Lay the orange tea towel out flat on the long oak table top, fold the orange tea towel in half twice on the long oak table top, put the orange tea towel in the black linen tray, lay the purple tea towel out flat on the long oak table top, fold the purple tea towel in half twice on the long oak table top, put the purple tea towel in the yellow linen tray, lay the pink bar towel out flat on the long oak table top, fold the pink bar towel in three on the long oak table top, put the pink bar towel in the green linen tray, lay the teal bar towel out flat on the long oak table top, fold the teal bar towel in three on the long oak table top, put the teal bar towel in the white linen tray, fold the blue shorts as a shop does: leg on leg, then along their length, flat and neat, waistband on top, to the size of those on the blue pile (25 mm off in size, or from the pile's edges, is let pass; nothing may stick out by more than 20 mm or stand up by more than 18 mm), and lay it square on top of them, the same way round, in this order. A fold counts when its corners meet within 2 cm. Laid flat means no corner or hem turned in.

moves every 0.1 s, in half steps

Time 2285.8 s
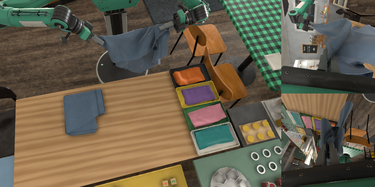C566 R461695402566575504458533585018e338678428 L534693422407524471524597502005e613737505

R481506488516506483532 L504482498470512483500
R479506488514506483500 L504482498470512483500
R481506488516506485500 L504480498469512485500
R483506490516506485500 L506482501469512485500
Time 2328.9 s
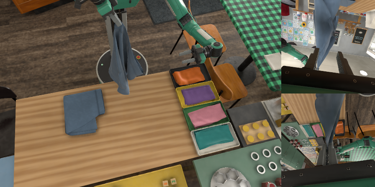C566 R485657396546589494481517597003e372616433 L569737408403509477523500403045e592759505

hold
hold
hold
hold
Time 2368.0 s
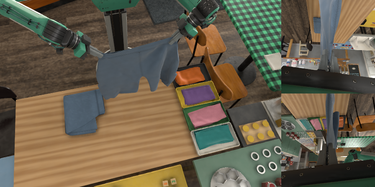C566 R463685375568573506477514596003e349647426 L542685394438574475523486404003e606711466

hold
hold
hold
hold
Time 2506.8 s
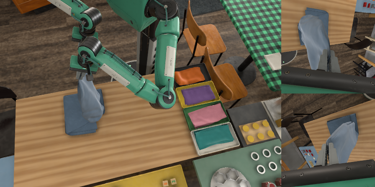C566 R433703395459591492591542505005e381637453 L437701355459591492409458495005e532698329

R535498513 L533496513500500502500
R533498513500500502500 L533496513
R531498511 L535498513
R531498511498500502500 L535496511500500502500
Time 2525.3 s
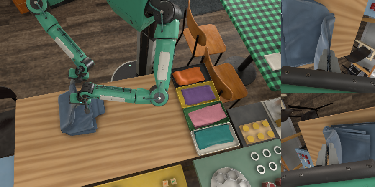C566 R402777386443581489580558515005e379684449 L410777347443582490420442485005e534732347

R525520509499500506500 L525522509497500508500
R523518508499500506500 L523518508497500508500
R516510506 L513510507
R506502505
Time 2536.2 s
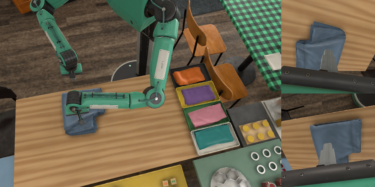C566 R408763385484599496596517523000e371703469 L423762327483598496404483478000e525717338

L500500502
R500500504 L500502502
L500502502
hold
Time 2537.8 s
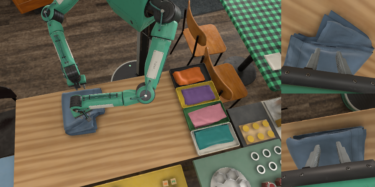C566 R410800388499600500597501523040e379720472 L423801340499600500413499450040e516732350

R504542504 L500542516502490496500
L501512506
R502496502500500500500 L502496502
hold
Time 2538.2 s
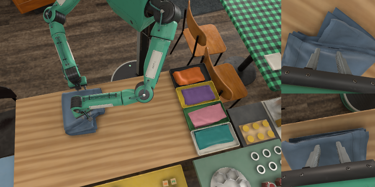C566 R410804388500600500597500523040e380723472 L423804341500600500415500448040e514734353

R500498502
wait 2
R502496500 L502496502
L502494502
hold
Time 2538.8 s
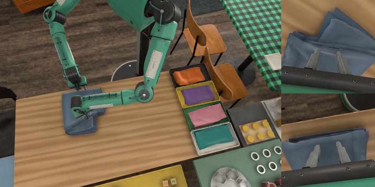C566 R410804388500600500597500523040e380723472 L423804341500600500415500448040e515734353

R502498502
hold
hold
R502510502 L502508500
R502522502 L502520500
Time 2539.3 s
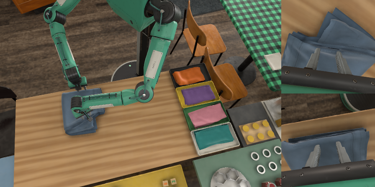C566 R410805388500600500597500523040e381723472 L423805341500600500415500448040e514734353

R502526500 L502526502
R502524500 L500524502
R502524502 L502524502
R502526502e511506493 L504526504
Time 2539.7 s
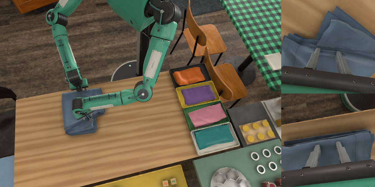C566 R410811387500600500597500523040e383726472 L423811341500600500415500448040e513735355

R502526502 L502526504
R500522500 L500522504
R502514500
L502504502
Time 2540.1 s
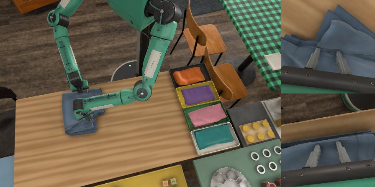C566 R411815387500600500597500523040e385727471 L423815341500600500415500448040e512736356

hold
hold
R500506504 L502508502
R500512504 L500512502
L502512502
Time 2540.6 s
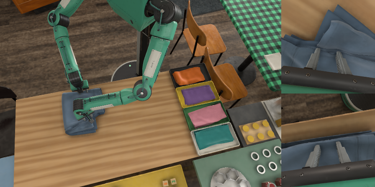C566 R410815387500600500597500523040e385727471 L423815341500600500415500448040e512736356

hold
hold
hold
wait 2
R500486504 L502488500
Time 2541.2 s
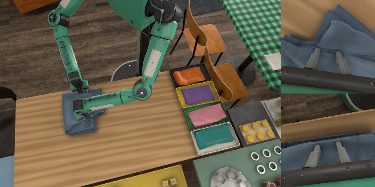C566 R411815387500600500597500523040e385727470 L423815341500600500414500448040e512736356

R500462504 L502466500
R502446502 L500448500
R500442500 L496440500
R482460498 L481460490
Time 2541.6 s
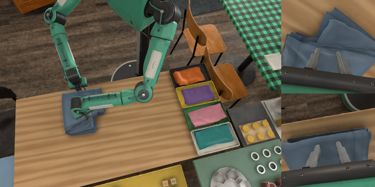C566 R410805387500600500597500523040e381724472 L422805340500600500415500448040e514734353

R460482494 L464486478
R447496491e493484493 L451496471
R443500490 L449496469
R447498491 L453496471498500500500
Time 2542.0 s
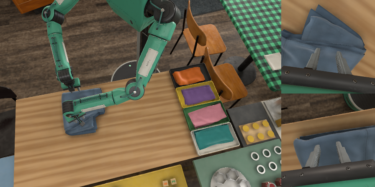C566 R398804385500600500597499523040e379721472 L412804333500600501415501448040e502730355

R448496493 L457496472
R450494493 L455494471
R452494493 L454492473
R470494497 L471494485
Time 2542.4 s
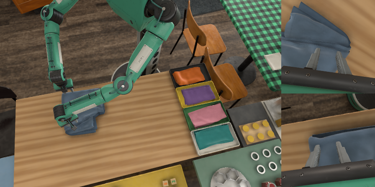C566 R388803383500600500597500523040e378719471 L402804327501600500415501448040e487724360

R490498501
R502498502
hold
hold
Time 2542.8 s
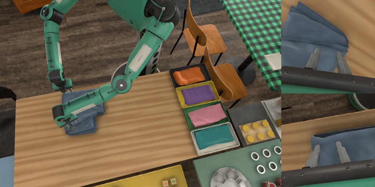C566 R388803383500600500597500523040e378719471 L402804327500600500415500448040e485723361

hold
hold
L504498502
hold
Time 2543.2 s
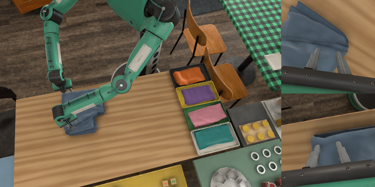C566 R387803383500600500597500523040e378719471 L402804327500600500415500448040e485723361

hold
hold
hold
R500512500 L502510504
R500524500 L502522504
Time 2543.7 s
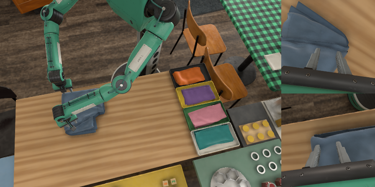C566 R387804383500600500597500523040e379719471 L402805327500600500415500448040e485723361

R502530500 L504528502
R502528500 L504526502
R502528500 L504526502
R500528502 L504526504
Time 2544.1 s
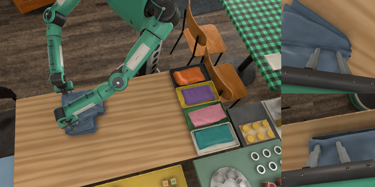C566 R387811383500600500597500523040e382722470 L402811327500600500415500448040e480723365

R500528502 L504526504
R500526502 L504522504e424460555
R500516502 L506512505e435462548
Le469484525
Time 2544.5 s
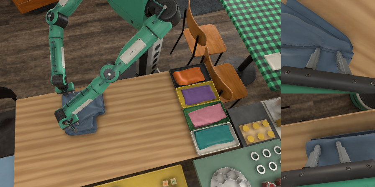C566 R387815383500600499597500523040e384724468 L402815327500600500414500448040e469716374

hold
hold
hold
hold
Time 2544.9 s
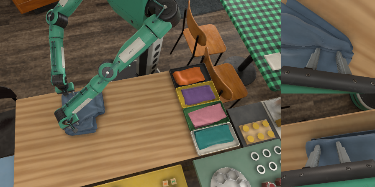C566 R387815382500600499597501523039e384724468 L401815327500600500414500448040e468716375

hold
hold
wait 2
R500494502 L504494504e548532467
R500476500 L506478505e576544443
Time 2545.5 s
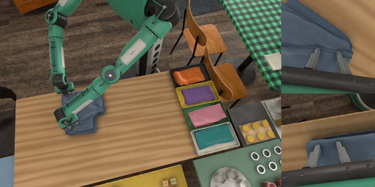C566 R387814383500600500597500523040e384724468 L401814327501600500415501448040e471718372

R500462498 L510464503e567530448
R502446500e480474502 L508446505
R508442505e480472502 L516448506500502502500
R519446510500500504500 L536468506500510500500
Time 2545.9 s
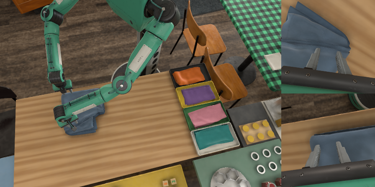C566 R388803382500600500597500523040e379719470 L403805327500600499414500449040e486724361

R533454509497500508500 L554490501502516500500
R539456508497500510500 L560498498502518500500
R540452506499500510500 L562498498500518500500
R540452506499500508500 L560496502500520500500
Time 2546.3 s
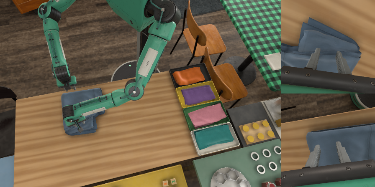C566 R396794384492600498597508523040e376716472 L416805327500600499408500461040e501728354

R539454508499500508500 L562496502502520500500
R539456510497500508500 L560496502502518500500
R535462510497500508500 L550496501500514500500
R519480508 L528498503500508498500
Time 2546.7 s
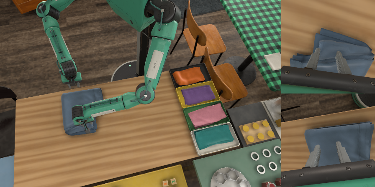C566 R403785385487599496596514523040e375713472 L427804327500600500404500473040e515730349

hold
R498500502
L498498502500500500500
L500502502
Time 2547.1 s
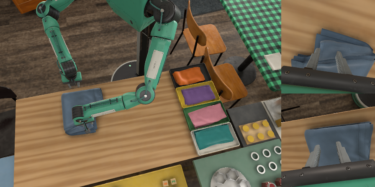C566 R403785385487599497596513523040e375713471 L427804327501600500404501473040e516730349

L504514502
L504526502
L502530500
L500528502
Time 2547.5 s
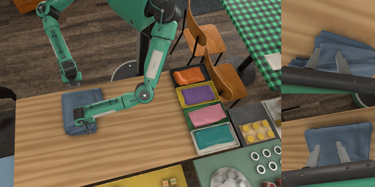C566 R403785385487599497596514523040e375713471 L427810326501600500404501473040e515731350

L502528502
L502530502
L504530502
L502524502
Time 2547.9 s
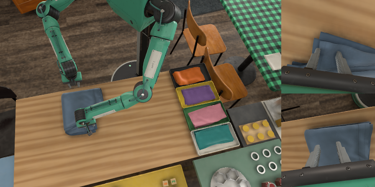C566 R403785385487599497596514523040e375713471 L427816326500600500404500473040e513733353

L502512502
hold
hold
hold
R504490502500500500540 L502478502
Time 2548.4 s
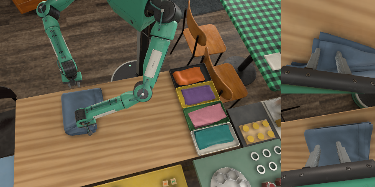C566 R403785385487599497596514523040e375713471 L427816326500600500404500473040e512733353

R506482503500500500540e497488494 L502444500
R508480503500500500540 L500420500
R508478503500500500532 L502414502
R510474505500500502500 L501420506500502504500e516474476
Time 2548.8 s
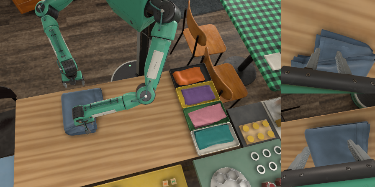C566 R404782385487599497596513523099e374711471 L427802326500600500404500473040e516729348

R510468503 L497424506497502510500e520476476
R508466503500500502500 L495430508497502512500
R508466503500500502500 L493432507499502510500
R508466505500500502500 L493430505497502510500
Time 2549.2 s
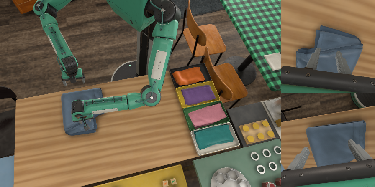C566 R406775385485599497596515523099e373708470 L426787327493600498403493475040e522725344

R508466505498500502500 L491428507497502512500
R508466505498500502500 L493428507497502512500
R508470505500500502500 L495432508499504510500
R506480505 L500456504499502506500
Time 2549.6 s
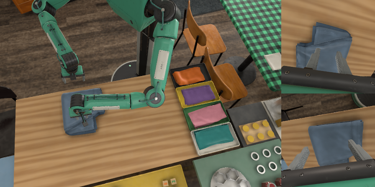C566 R408768386484599496596517523099e372706470 L425772328484599496404484477040e526721341

hold
hold
hold
hold
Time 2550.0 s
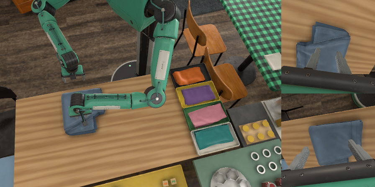C566 R408768386484599496596517523099e372705470 L425771328484599496404483477040e527721340

hold
hold
R502498504
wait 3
R525504509497500510500 L520498518497500508540
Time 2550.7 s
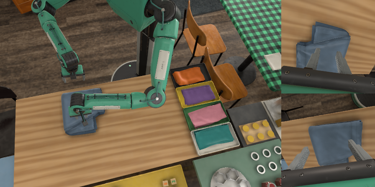C566 R408767386484599496596517523099e372705470 L425771328484599496404483477040e527721340

R549508517496500518500 L541500534494500518540
R562510520496500520500 L552502539494500522540
R562508522494500520500e523508468 L550502539496500522540
R558510522494500522500 L546504539496500520540
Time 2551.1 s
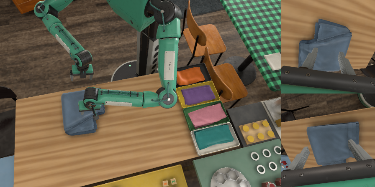C566 R420770390471595493593530522099e376708464 L434771336470595492407469478063e544724341

R555508517496500520500 L544504541496500520537
R557508518496500520500 L544502541496500520500
R560506522494500520500 L548502541496500520500
R560504524494500520500 L550500541496500520500
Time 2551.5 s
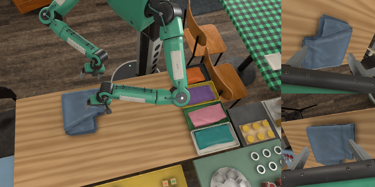C566 R432772393457589489587545520099e384711457 L444772344456589490413455479100e561725344

R554504521496500518500e540500458 L546500539496500518500
R533502513499500512500e525490468 L527500527497502512500
Re509492487 L509500511
R496500504500500500500
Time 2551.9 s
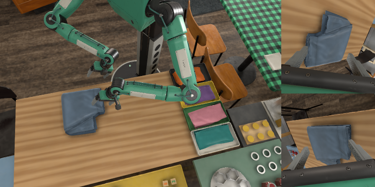C566 R440772396448585488582553520099e389711450 L451772349448585488418447481100e571723346

R496500504
hold
hold
R504498502
